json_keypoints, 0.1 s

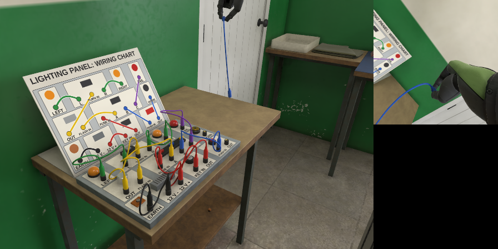R 447 -417 1197, 30 -38 -87, 90 -19 39, 0, tips 12 38 124, 16 58 126, 7 45 63, -10 43 55. Camera 345 620 1332, 19 -86 -47, -98 -22 1
{"arm": {"points": [410.5, -371.3, 1302.1, 437.5, -415.3, 1193.3, 455.5, -419.1, 1201.1], "thumb": [12.1, 37.5, 123.6], "index": [16.2, 57.9, 125.9], "middle": [6.8, 44.6, 62.9], "ring": [-10.0, 42.9, 55.5]}}

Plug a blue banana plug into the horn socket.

{"arm": {"points": [422.3, -367.4, 1298.5, 456.1, -393.1, 1185.9, 474.2, -396.3, 1193.8], "thumb": [20.2, 65.5, 110.6], "index": [21.3, 30.9, 113.0], "middle": [6.8, 44.7, 62.9], "ring": [-10.0, 42.6, 55.9]}}
